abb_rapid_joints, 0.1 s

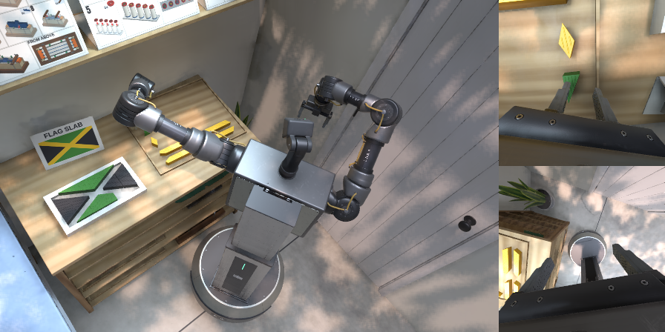R joints 139 3 -113 99 -62 45 -172, 456 -25 274, 0 0 -100, 0 -100 0, 110. L joints 32 119 -61 105 -60 17 128, 193 698 74, 0 0 -100, -65 76 0, 43. Torso joints 680. Base. Camera -751 62 1574, 54 5 -84, 35 -92 17
T_ROB_R: MoveAbsJ [138.9,2.6,-113.0,98.6,-61.5,45.2,-172.4], vmax, fine, tool0;
T_ROB_R: g_MoveTo 110.0;
T_ROB_L: MoveAbsJ [32.2,119.3,-60.9,105.5,-59.9,17.3,128.3], vmax, fine, tool0;
T_ROB_L: g_MoveTo 43.0;
Set_torso [679.9];
Set_base [0.0,0.0,0.0];

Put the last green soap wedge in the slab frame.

T_ROB_R: MoveAbsJ [138.9,2.6,-112.9,98.7,-61.5,45.3,-172.4], vmax, fine, tool0;
T_ROB_L: MoveAbsJ [30.5,115.9,-56.5,103.9,-62.5,16.2,134.8], vmax, fine, tool0;
Set_base [0.0,-0.1,0.0];
